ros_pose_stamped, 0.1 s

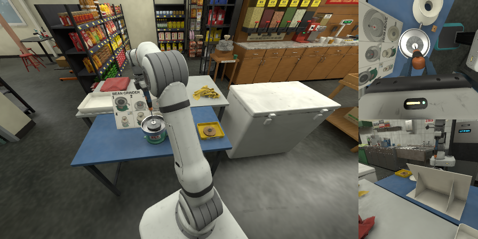R 622 -23 1149, -10 -7 -99, -99 -5 10, 32. Camera -3 110 1558, 64 -35 -68, -48 -88 0
pose: {position: {x: 0.6222, y: -0.0227, z: 1.1494}, orientation: {x: 0.723, y: -0.688, z: -0.010, w: 0.059}}
gripper: {position: 0.0317}

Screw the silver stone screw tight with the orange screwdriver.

pose: {position: {x: 0.6204, y: -0.0227, z: 1.1495}, orientation: {x: 0.856, y: -0.513, z: 0.003, w: 0.060}}
gripper: {position: 0.0230}
